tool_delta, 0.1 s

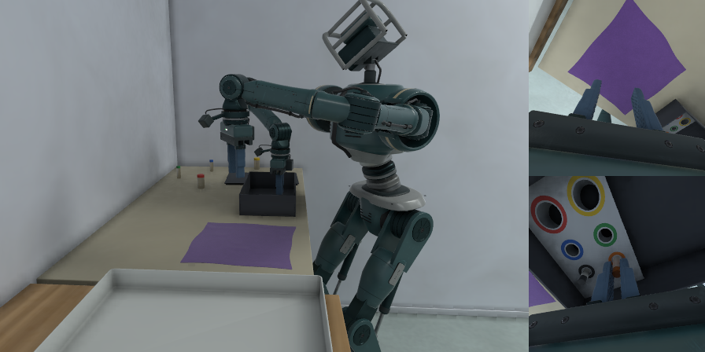R 55 401 1344, 0 100 0, 25 0 97, 11. L -72 239 980, 0 100 0, -41 0 91, 45. Base. Camera 1284, 0 25 97, 100 0 0

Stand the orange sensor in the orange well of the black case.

R500501505500500500489 L500500500500500500500 B500500500
